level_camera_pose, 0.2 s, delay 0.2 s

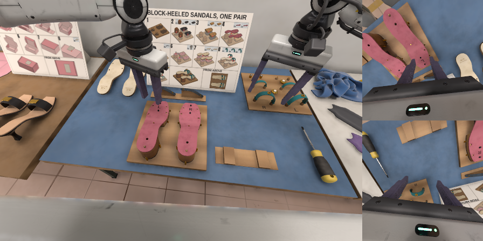R 290 333 345, 0 100 0, -84 0 54, 98. L -102 348 344, 0 100 0, -87 0 48, 49. Head 3 55. Camera 461, 0 82 58, 100 0 0
R573583336500600500416500554098 L475587336500600500413500548049 E500500

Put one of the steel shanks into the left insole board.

L474587343500600500429500570039
